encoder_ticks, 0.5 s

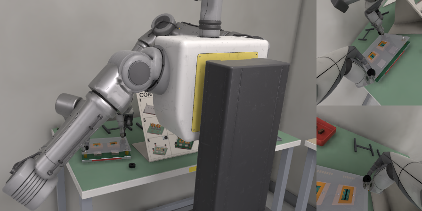R joints 108 4 -117 88 -101 71 -36, 510 76 69, 0 0 -100, 83 -55 0, 12, tips 15 30 134, 16 68 135, 7 48 68, -11 47 60. L joints -4 46 -17 140 38 -75 12, 440 271 69, 0 0 -100, -83 55 0, 11, tips 16 -33 134, 16 -71 135, 7 -49 68, -11 -46 60. Torso joints 814. Base. Camera -638 564 589, 83 -48 -30, -49 -87 4
3278,2089,716,3054,898,2850,1640,12,15,30,134,16,68,135,7,48,68,-11,47,60,2006,2567,1852,3645,2477,1193,2185,11,16,-33,134,16,-71,135,7,-49,68,-11,-46,60,814,0,0,2048

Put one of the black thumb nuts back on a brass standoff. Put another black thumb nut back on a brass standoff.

3266,2081,717,3031,920,2868,1656,0,13,38,132,17,60,133,7,48,68,-11,46,60,2006,2583,1850,3632,2510,1223,2139,0,15,-40,132,17,-63,133,7,-48,68,-11,-46,60,814,0,0,2048
